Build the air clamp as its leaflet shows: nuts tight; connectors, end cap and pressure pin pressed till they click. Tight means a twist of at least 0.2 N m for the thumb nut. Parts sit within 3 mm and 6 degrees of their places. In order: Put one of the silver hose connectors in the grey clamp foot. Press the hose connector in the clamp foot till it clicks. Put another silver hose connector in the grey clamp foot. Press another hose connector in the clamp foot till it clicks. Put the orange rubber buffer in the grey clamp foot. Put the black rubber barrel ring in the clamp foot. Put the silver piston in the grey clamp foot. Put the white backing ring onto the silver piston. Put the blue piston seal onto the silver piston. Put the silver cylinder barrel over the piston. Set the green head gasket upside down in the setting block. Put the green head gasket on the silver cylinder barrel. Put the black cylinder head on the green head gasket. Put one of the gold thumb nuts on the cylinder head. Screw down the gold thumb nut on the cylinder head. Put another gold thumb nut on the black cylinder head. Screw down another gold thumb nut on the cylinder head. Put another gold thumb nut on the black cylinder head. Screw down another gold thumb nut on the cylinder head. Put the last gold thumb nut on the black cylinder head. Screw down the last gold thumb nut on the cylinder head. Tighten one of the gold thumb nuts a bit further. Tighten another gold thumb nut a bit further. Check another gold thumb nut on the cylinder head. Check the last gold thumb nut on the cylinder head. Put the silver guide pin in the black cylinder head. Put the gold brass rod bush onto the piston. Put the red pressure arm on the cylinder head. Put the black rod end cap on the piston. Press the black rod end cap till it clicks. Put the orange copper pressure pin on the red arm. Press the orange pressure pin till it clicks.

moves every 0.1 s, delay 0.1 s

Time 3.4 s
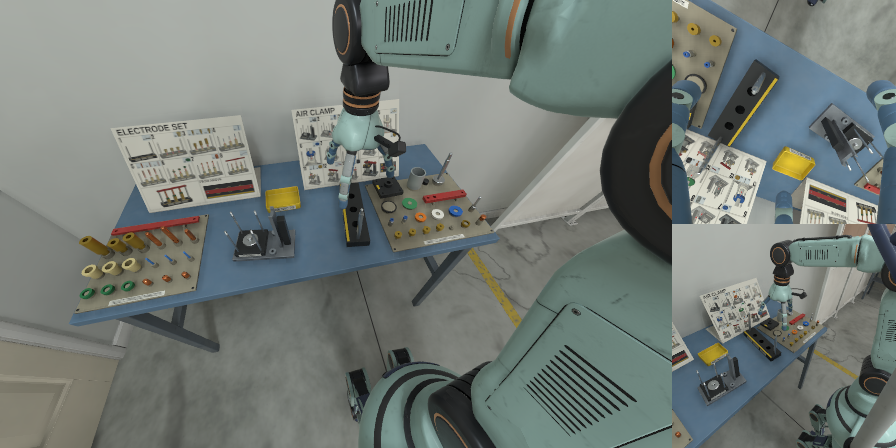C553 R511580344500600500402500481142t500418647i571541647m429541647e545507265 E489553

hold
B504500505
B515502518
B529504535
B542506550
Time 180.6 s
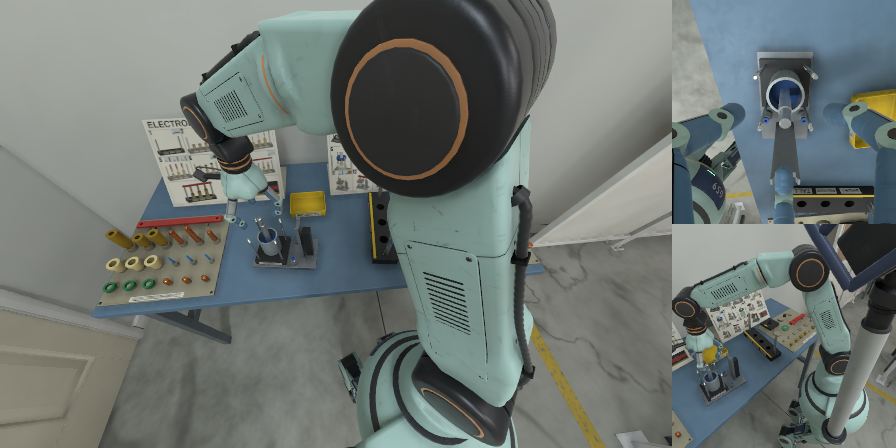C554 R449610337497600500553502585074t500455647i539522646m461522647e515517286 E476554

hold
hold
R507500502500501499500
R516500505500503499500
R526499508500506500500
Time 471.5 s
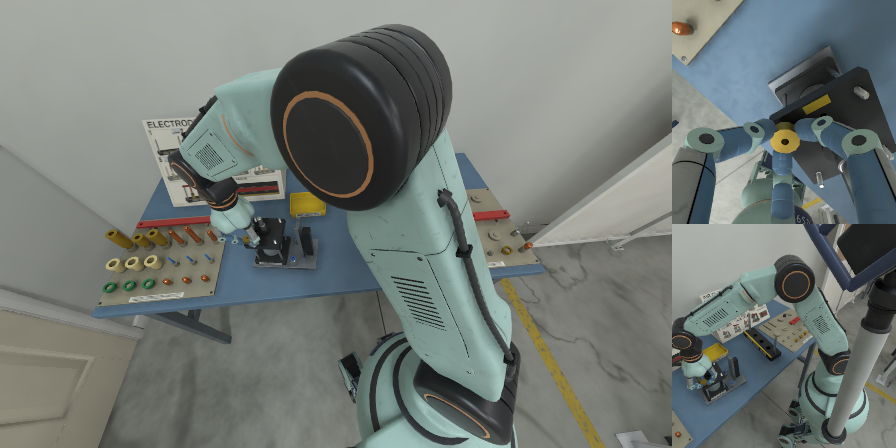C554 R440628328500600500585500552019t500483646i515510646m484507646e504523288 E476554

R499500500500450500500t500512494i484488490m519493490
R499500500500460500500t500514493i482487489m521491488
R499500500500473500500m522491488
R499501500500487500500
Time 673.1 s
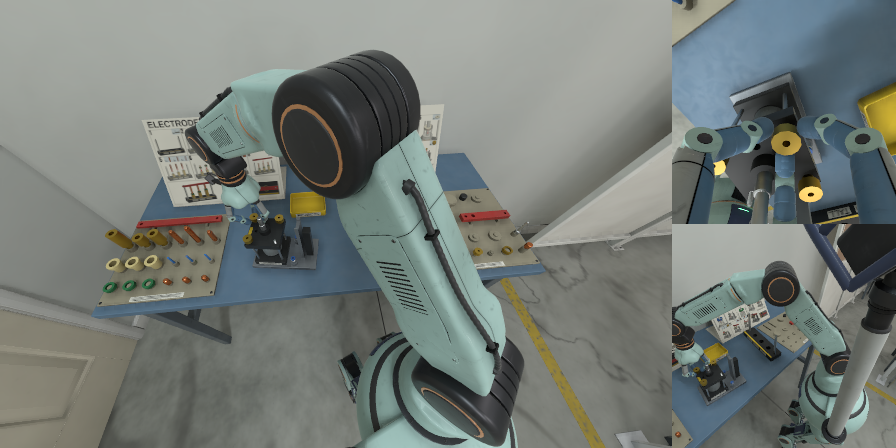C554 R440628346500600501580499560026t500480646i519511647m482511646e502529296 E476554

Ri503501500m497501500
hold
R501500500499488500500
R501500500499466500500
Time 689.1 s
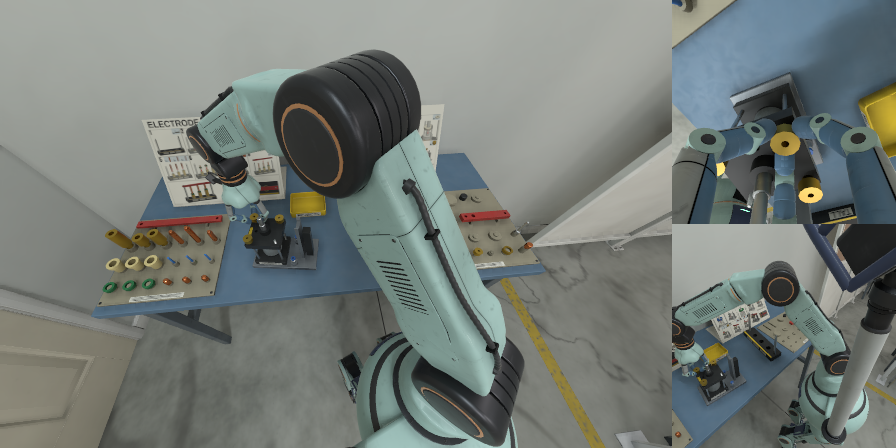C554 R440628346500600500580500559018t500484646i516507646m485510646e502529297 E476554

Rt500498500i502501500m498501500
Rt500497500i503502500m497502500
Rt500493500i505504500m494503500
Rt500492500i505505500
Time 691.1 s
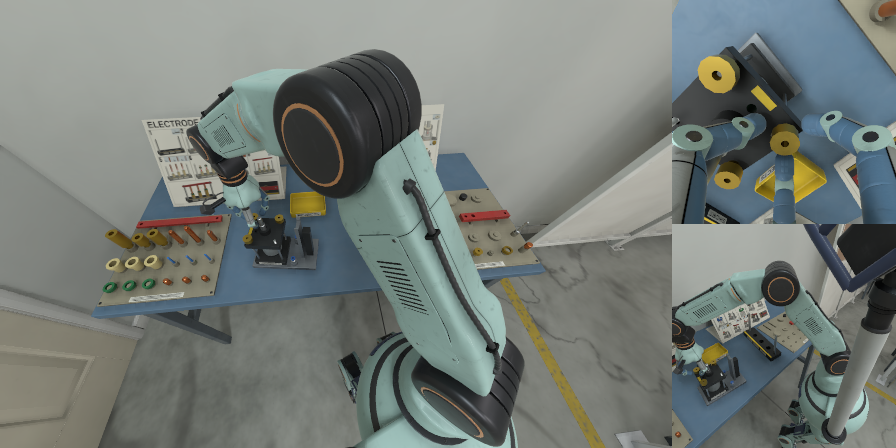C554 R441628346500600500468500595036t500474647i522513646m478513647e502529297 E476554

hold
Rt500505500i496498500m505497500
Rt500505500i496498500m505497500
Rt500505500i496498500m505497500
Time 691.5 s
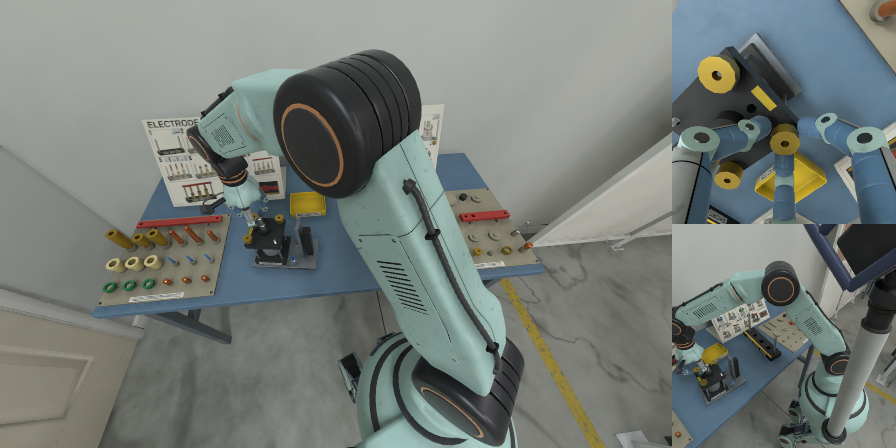C554 R441628346500600500468500595025t500479647i519511646m483510647e502529297 E476554

Rt500505500i496498500m501499499
Rt500503499i497498499m505497498
Rt500509495i489494494m513492493
Rt500512494i485491492m517490491
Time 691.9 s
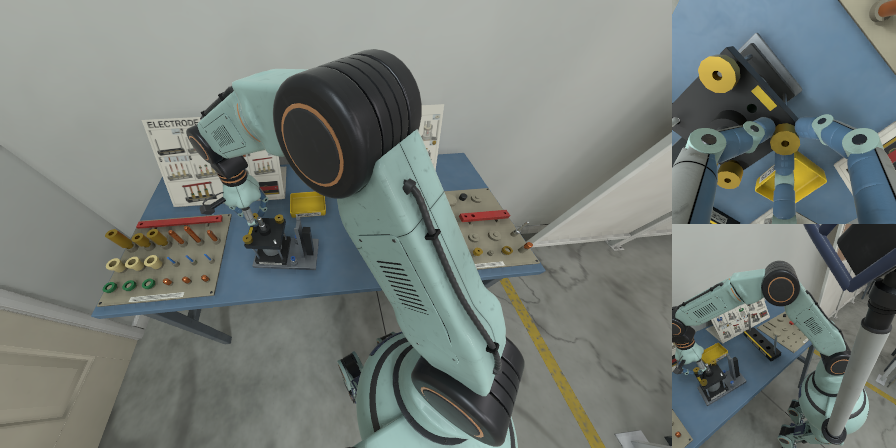C554 R441628346500600500468500595021t500483647i517510647m484510647e502529297 E476554

Ri486492492
Rt500510495
hold
R500499500500507500500
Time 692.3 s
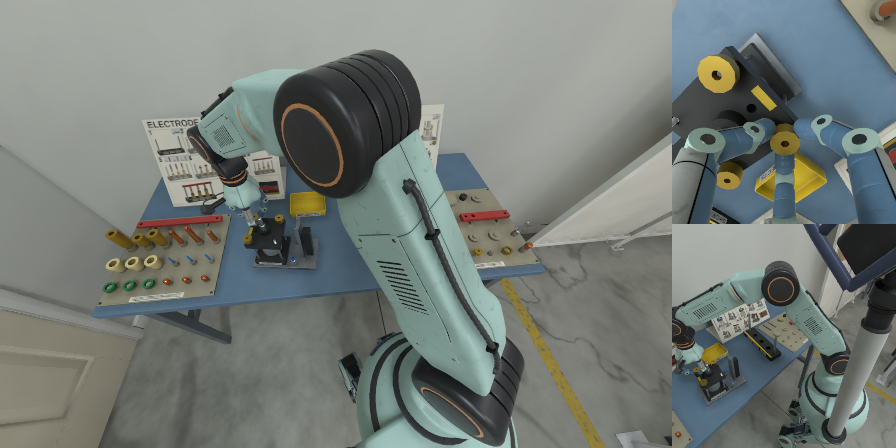C554 R441628346500600500468500595019t500483646i516509646m485509647e502529297 E476554

R500499499500521500500
R500499499500534500500
R500500500500545500500
R500500500500551500500t500512494i484492491m517489490
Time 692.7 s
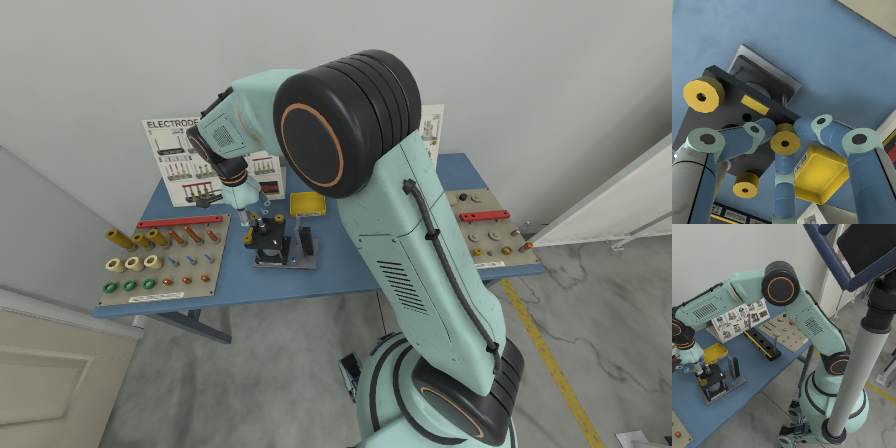C554 R441628346500600500515500599019t500483646i516509646m485509647e502529296 E476554

R500499500500553500500t500514493i482491490m519488488
R500500500500547500500t500515492i480490488m520487487
R500500500500536500500
R500499500500523500500
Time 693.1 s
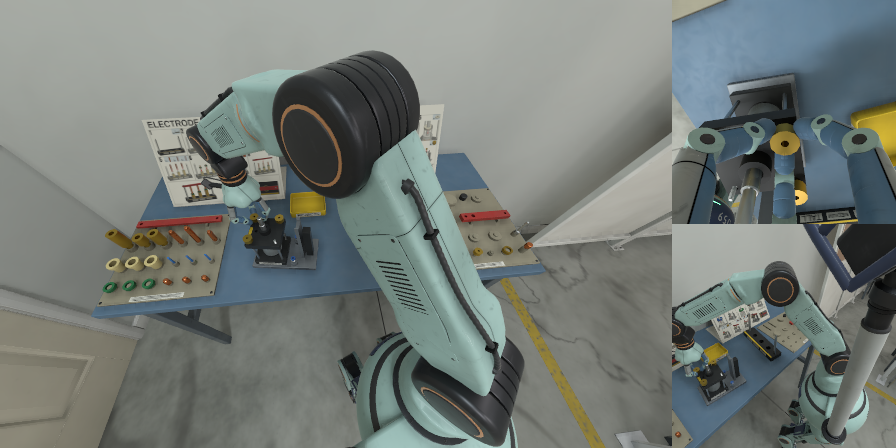C554 R441628346500600500574500567018t500483646i516509646m485509647e502529297 E476554

R500499500500510500500t500513494i483492491m517489490
Rt500510495i486494493m514491492
hold
hold
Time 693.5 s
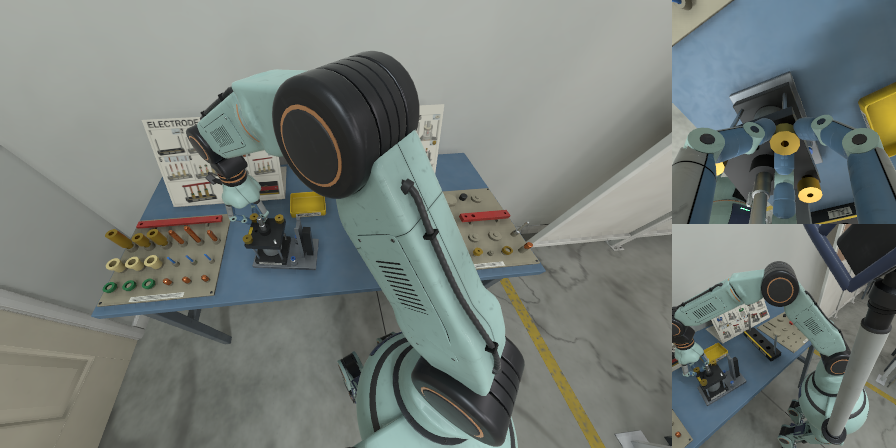C554 R440628346500600500580500560019t500483646i516509646m485509647e502529297 E476554

hold
hold
R500499499
hold
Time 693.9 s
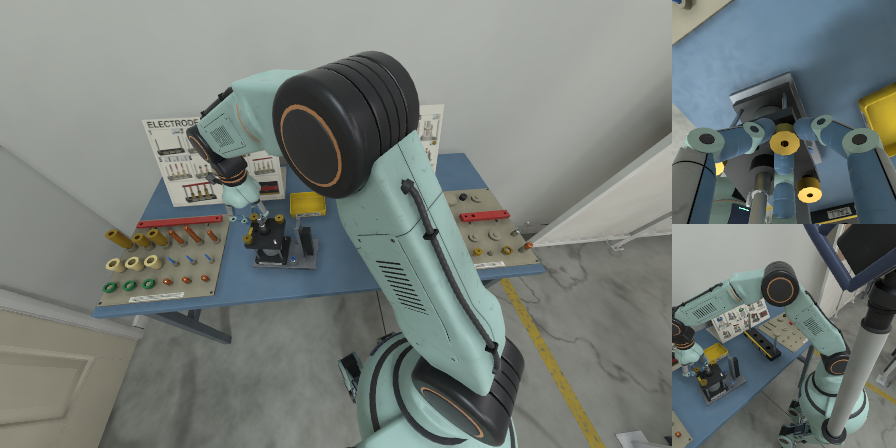C554 R440628346500600500580500560019t500483646i516509646m485509647e502529297 E476554

hold
hold
Rt500509496i488494494m513492493
R500499500t500504499i495497498m505497498
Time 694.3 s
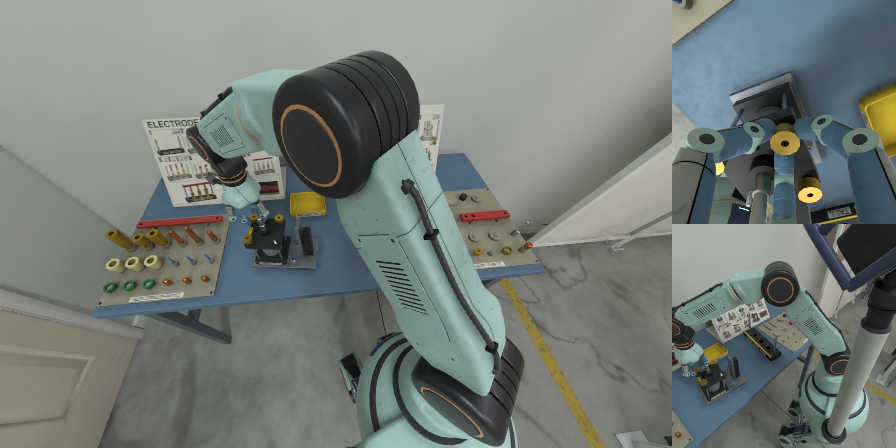C554 R440628346500600500580500560019t500483646i516509646m485509647e502529297 E476554

Rt500499500i501500500m499500500
Rt500497500i502501500m498501500
Rt500495500i504502500m496502500
Rt500493500i506504500m493504500
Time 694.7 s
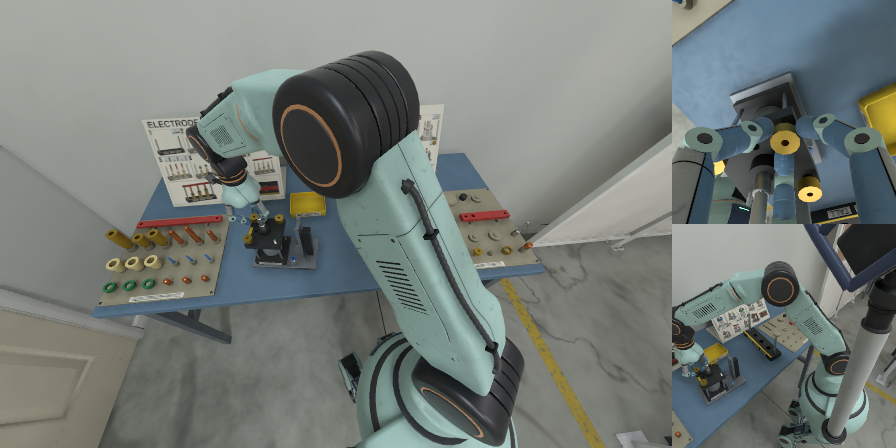C554 R440628346500600500580500560024t500481646i518510646m483510647e502529297 E476554

Rt500495500i504503500m495503499
Ri502501500
R500500500500499500500m499500500
R500500500500481500500
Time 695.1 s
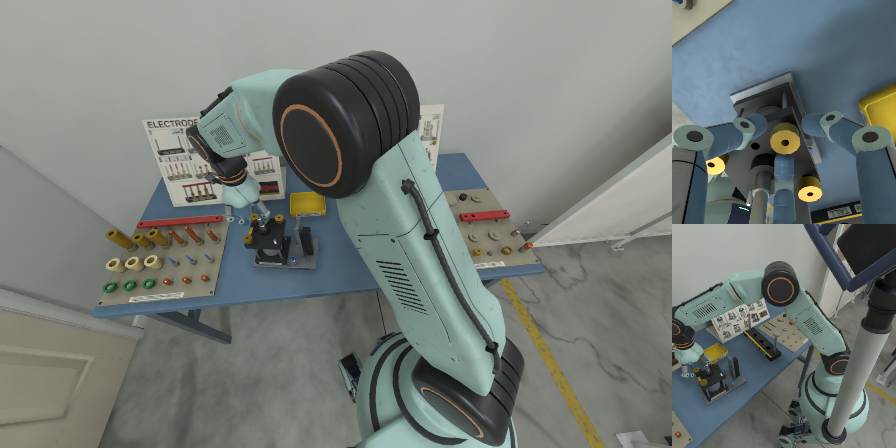C554 R440628346500600500580500560035t500475646i522513646m478513646e502529297 E476554

R500500501500459500500
R500500501500448500500
R500500500500445500500
R500500500500445500500
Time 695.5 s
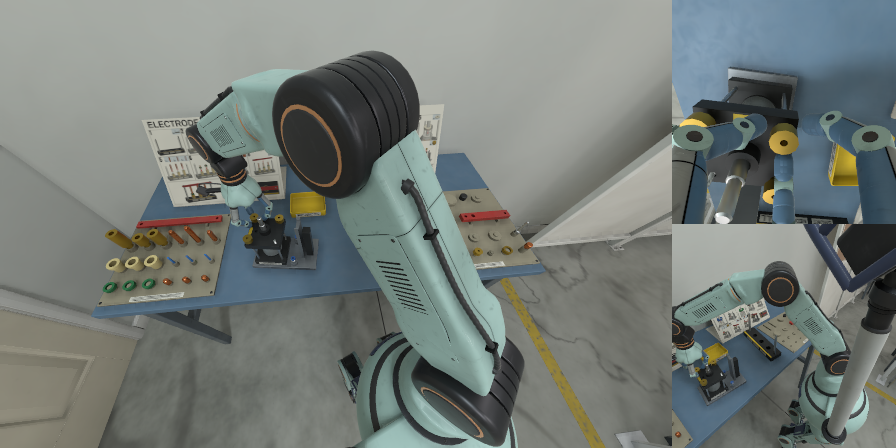C554 R440628346500600500530500595035t500475646i522513646m477513647e502529297 E476554

R500500500500447500500
R500500500500464500500
R500500500500486500500
hold
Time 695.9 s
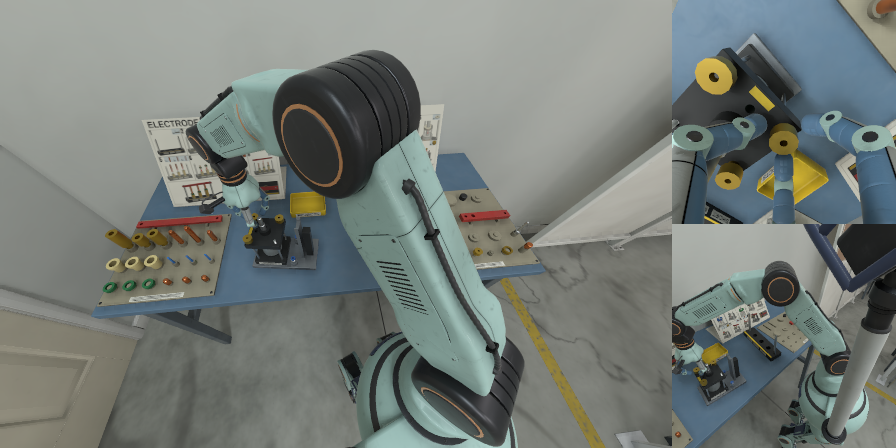C554 R440628346500600500468500595035t500475646i522513646m477513647e502529297 E476554

hold
hold
hold
hold
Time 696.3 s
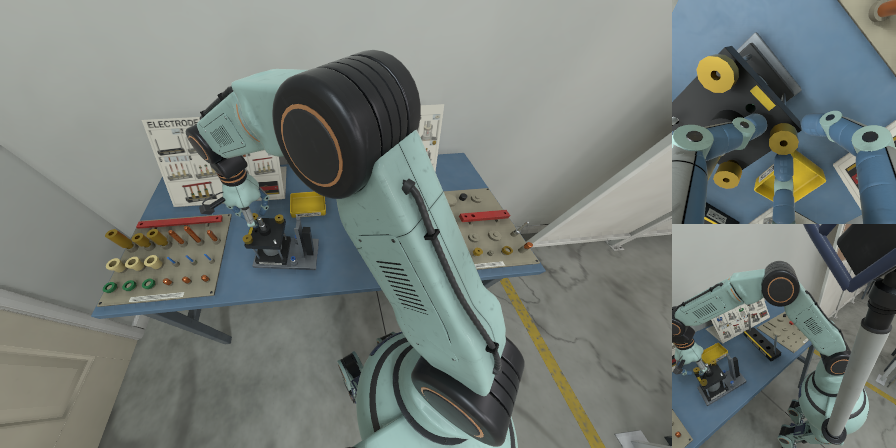C554 R440628346500600500468500595035t500475646i522513646m477513647e502529297 E476554

hold
hold
hold
hold
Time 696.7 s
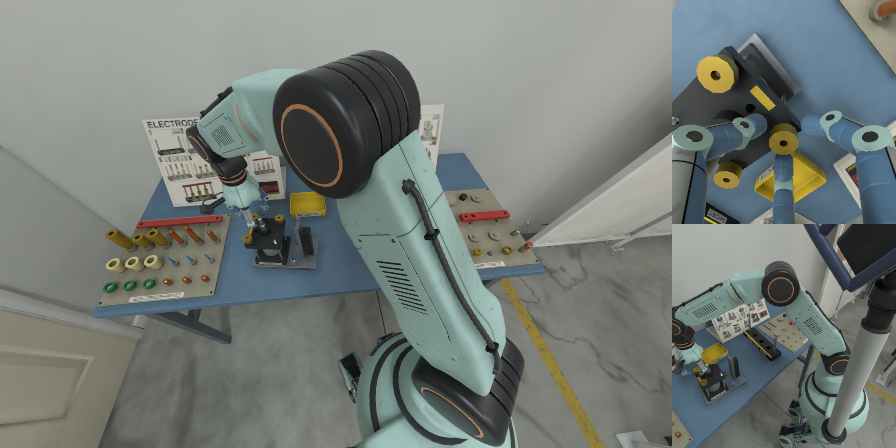C554 R440628346500600500468500595035t500475646i522513646m477513647e502529297 E476554

Rt500505500i496498500m505497500
hold
Rt500505500i496498500m505497500
Rt500505500i496498500m505497500
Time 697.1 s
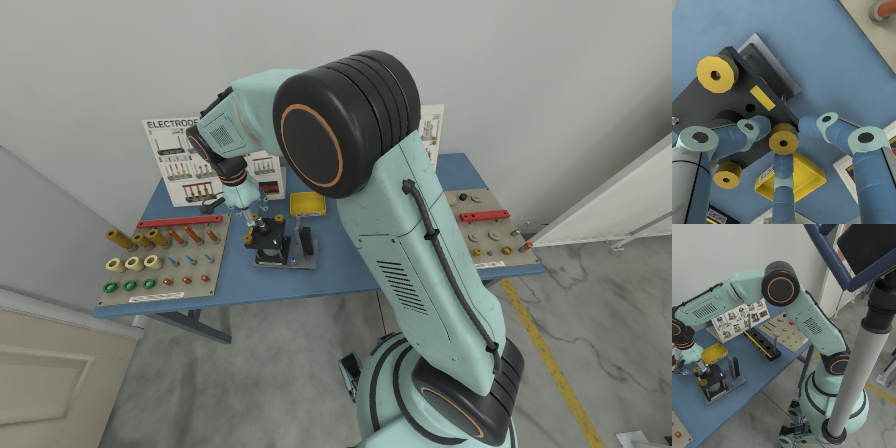C554 R440628346500600500468500595027t500479646i519511646m481511647e502529297 E476554

Rt500505500i496498500m505497500
Rt500499500i496498500m501500499
Rt500499500i496497500
R500501500t500507497i493496496m509495495
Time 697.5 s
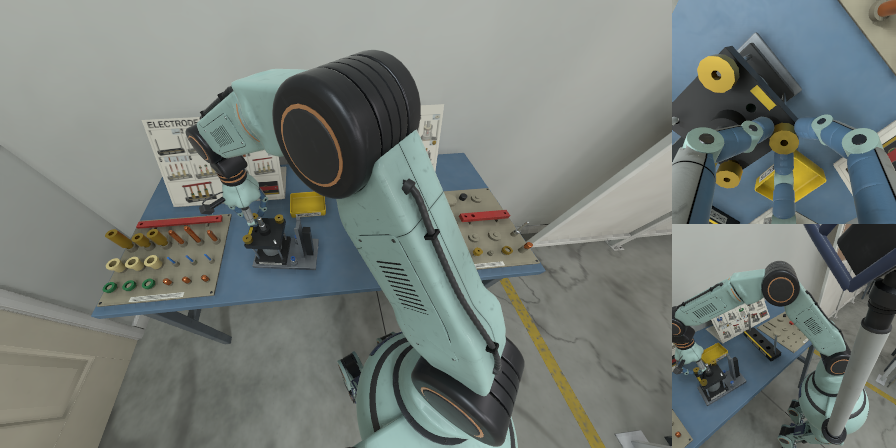C554 R440628346500600500468500595022t500481647i516510647m483510647e502529297 E476554

R500501500500507500500t500514495i487492492m517490492
R500500499500521500500t500513495i486492492m517490492
R500499500500534500500
R500500500500545500500
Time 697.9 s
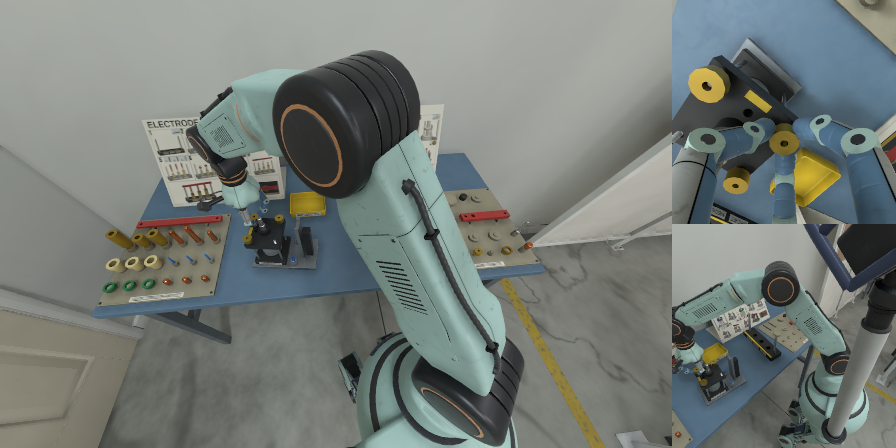C554 R440628346500600500489500599019t500483647i515508646m485510647e502529297 E476554

R500500500500551500500t500512494i485492492m516489491
R500499500500552500500t500514493i482492490m518488489
R500499500500546500500t500516492i480491489m519487488
R499500500500536500500i479490488m520486487
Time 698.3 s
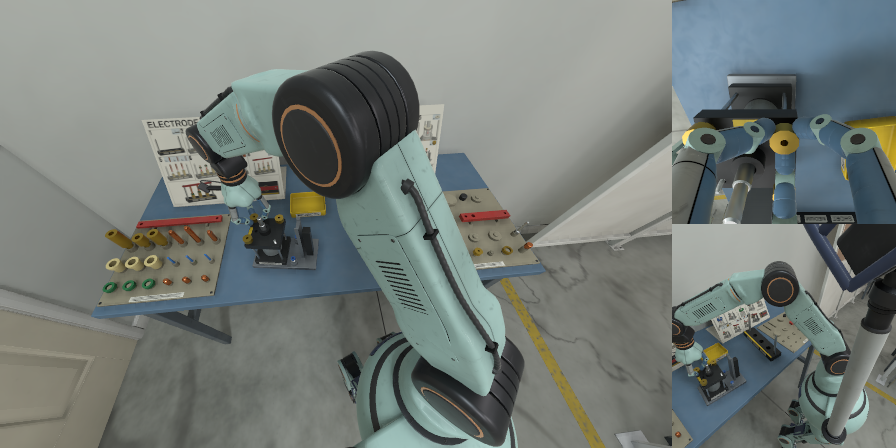C554 R440628346501600500560500580018t500483647i516508646m486510647e502529297 E476554

R500500500501523500500
R500500500501510500500t500513493i483492490m518488489
Rt500511495i486494493m515490492
hold
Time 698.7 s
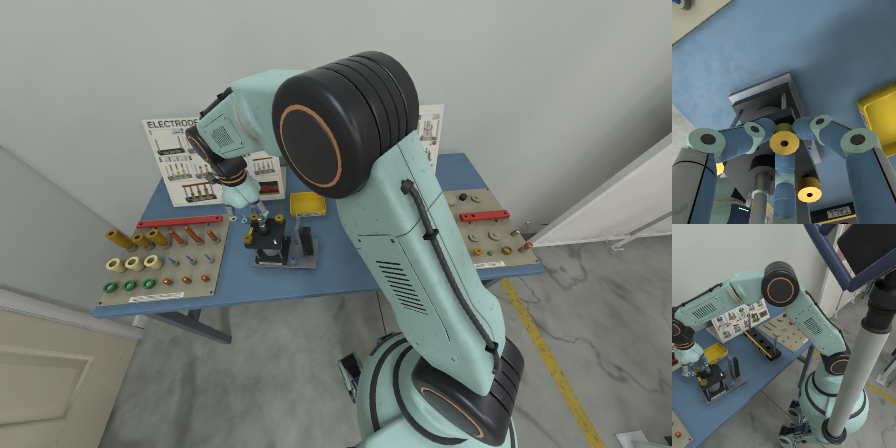C554 R440628346501600500580499560018t500483646i515508646m486510647e502529297 E476554

hold
Rm515489491
Rm514490492
Rt500505498i493497497m507495497
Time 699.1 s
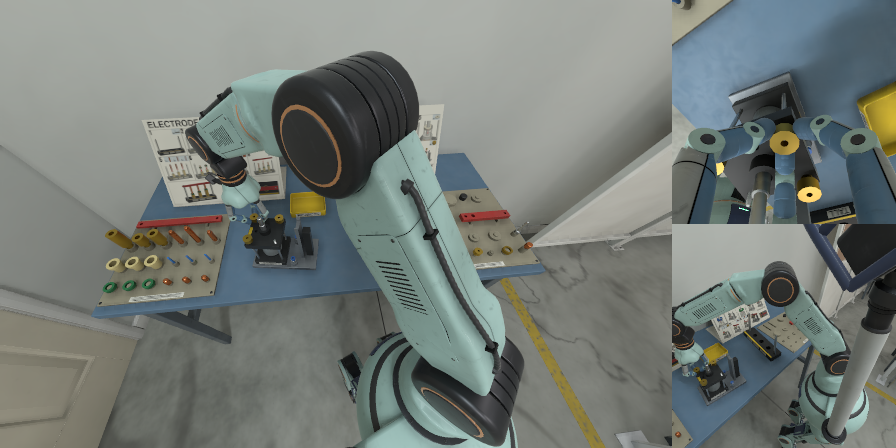C554 R440628346501600500580499560019t500483646i515509646m485510647e502529297 E476554

R499500500t500499500i501500500m500501500
Rt500498500i502501500m498501500
Rt500496500i503502500m497502500
Rt500492500i506504500m493503500
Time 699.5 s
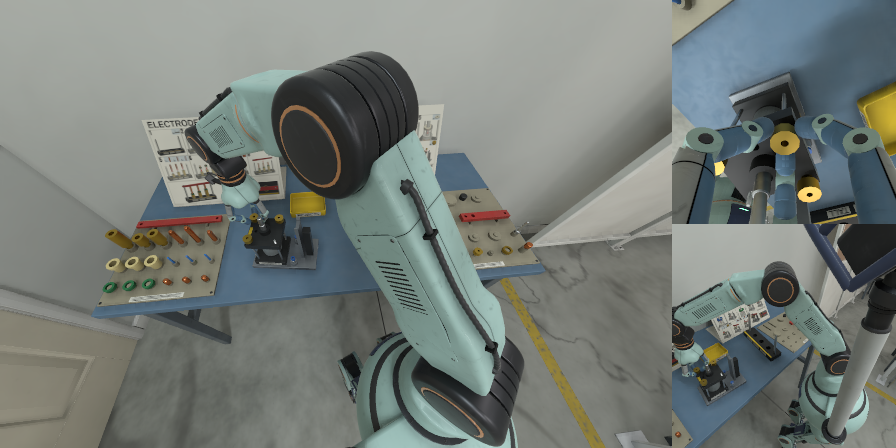C554 R440628346501600500580499560023t500481647i517510647m483511647e502529297 E476554

Rt500494500i505503500m493503499
Ri503502500m496501499
hold
R500500500500486500500
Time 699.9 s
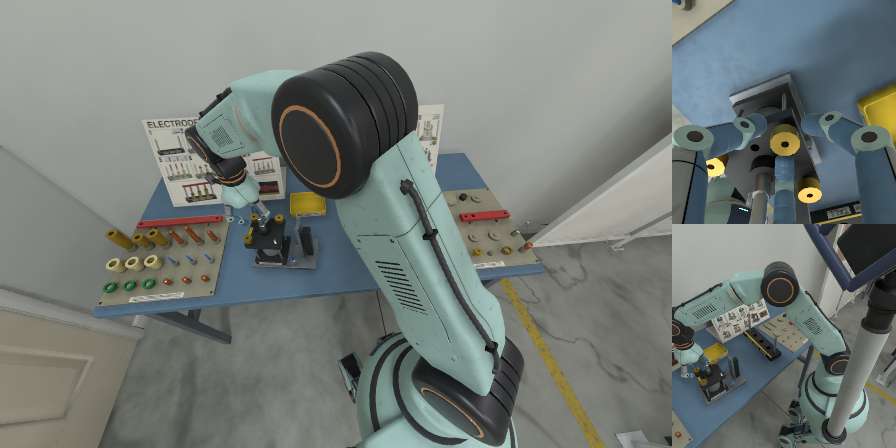C554 R440628346501600500580499560035t500475647i522513647m477514646e502529297 E476554

R500500500499463500500
R500500500499449500500
R500500500500445500500
R500500499500445500500
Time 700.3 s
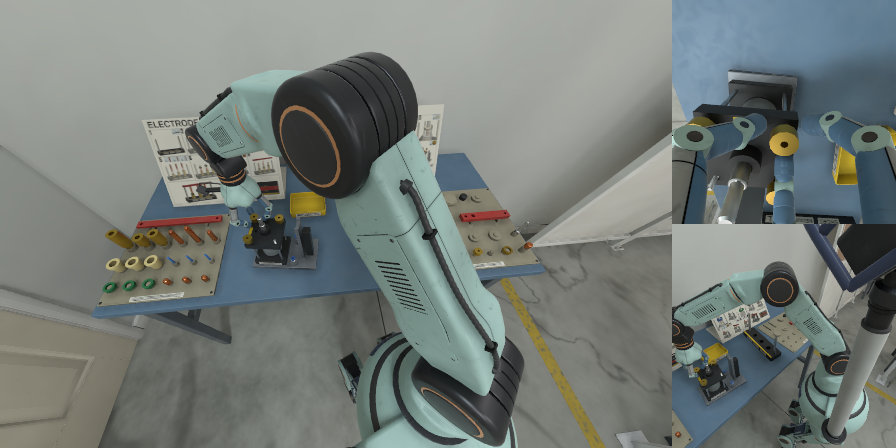C554 R440628346501600500535500594035t500475647i522513647m477513646e502530297 E476554

R500500499500446500500
R500500500500460500500
R500500500500481500500
hold
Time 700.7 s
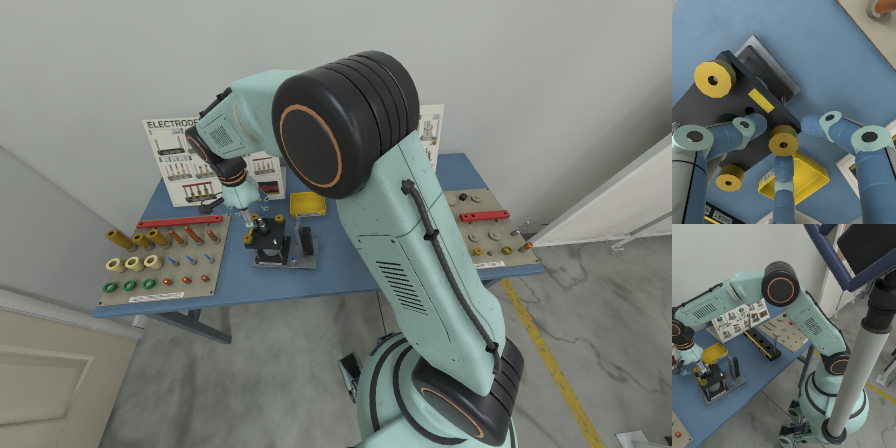C554 R440628346500600501469500595035t500475647i522513647m477513646e502529297 E476554

hold
hold
hold
Rt500505500i496498500m503498500
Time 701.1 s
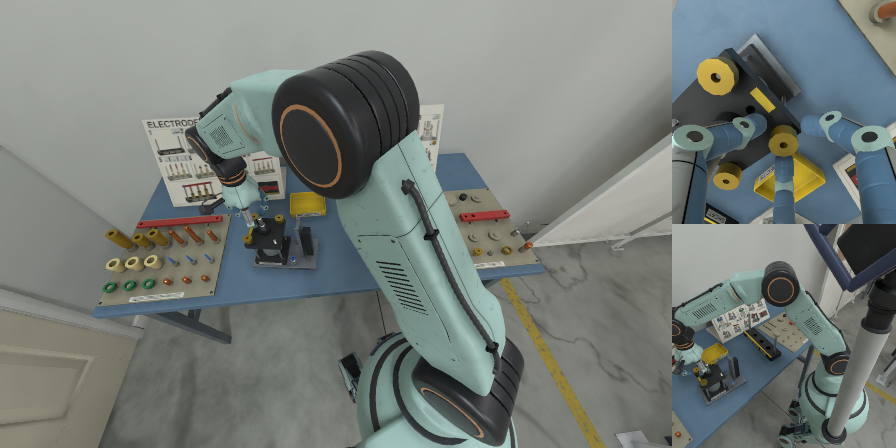C554 R440628346500600501468500595035t500475647i522513647m477513646e502529296 E476554

hold
Rt500505500i496497500m503498500
Rt500505500i496497500m504498500
Rt500505500i496497500
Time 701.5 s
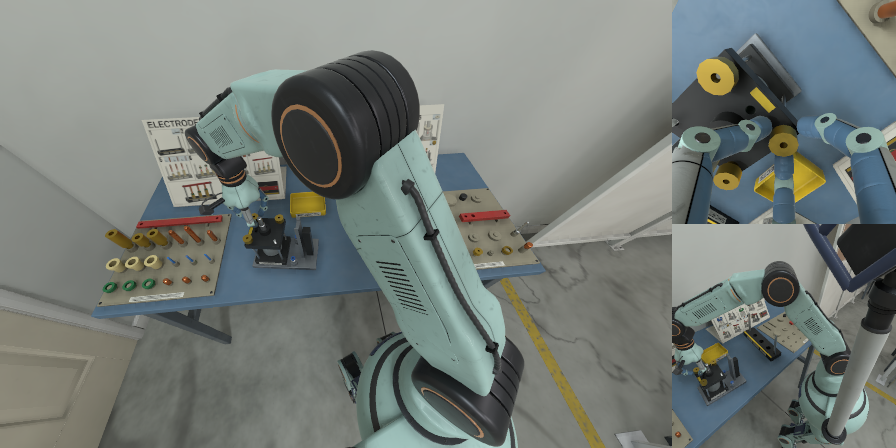C554 R440628346500600501468500595026t500480647i518510647m480511646e502529296 E476554

Rt500505500i495498500m504498500
Rt500500499i495498500m499500500
R500500501t500504498i495498498m504497498
R500500501500502500500t500511495i488493493m512493494
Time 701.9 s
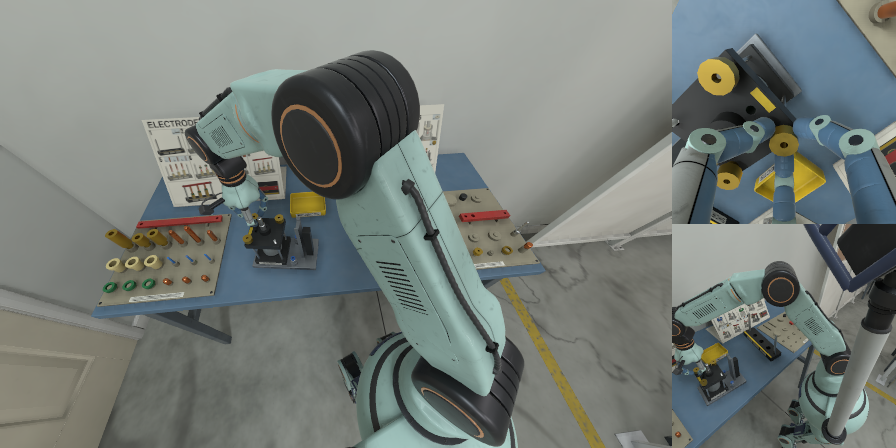C554 R440628346500600501468500595022t500482647i515509648m481511647e502529297 E476554

R500500500500513500500t500514494i486492491m516491492
R501500500500526500500t500513494
R500499501500539500500m514491493
R500499501500548500500t500511495i485494492m513491493
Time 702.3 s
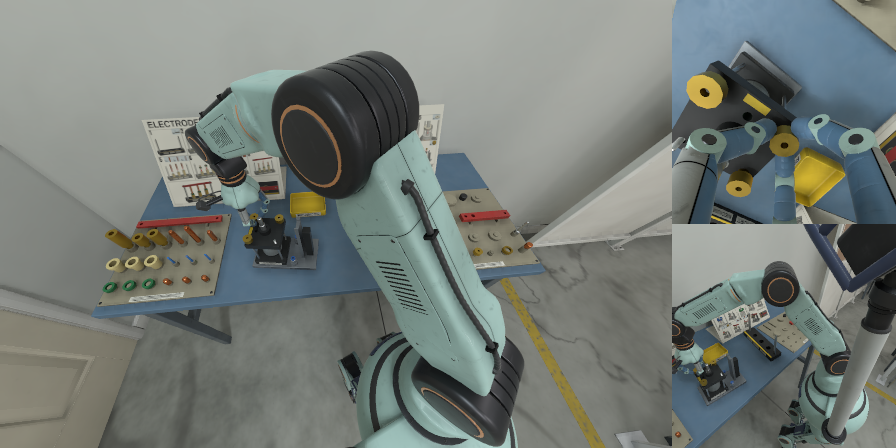C554 R440628346500600500495500600019t500484646i515507646m484511646e502529297 E476554

R501499500500552500500t500513494i483493491m514490492
R501499500500552500500t500514493i481492489m516488490
R501499499500543500500t500516492i479491488m518487489
R501499499500532500500
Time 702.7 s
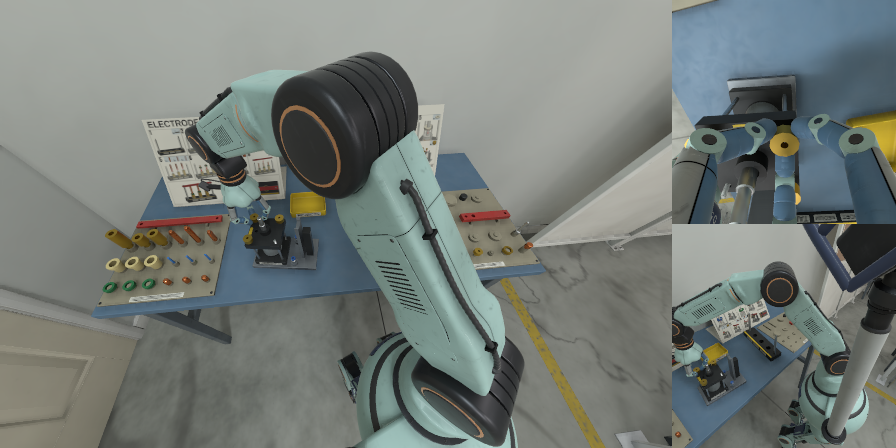C554 R440628346501600500565500576019t500484646i515507646m484510646e502529297 E476554

R501499499500517500500
R501499499500506500500i478492487
hold
hold
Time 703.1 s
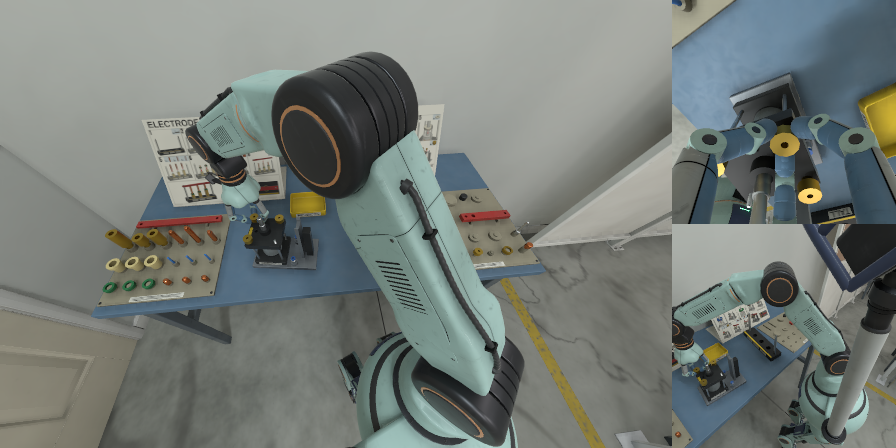C554 R440628346500600500580500560018t500484646i515507646m484510646e502529297 E476554

hold
Rt500514493i480492489m516488490
Rt500506497i491497496m507494496
R501500499t500499500i501500500m499500500
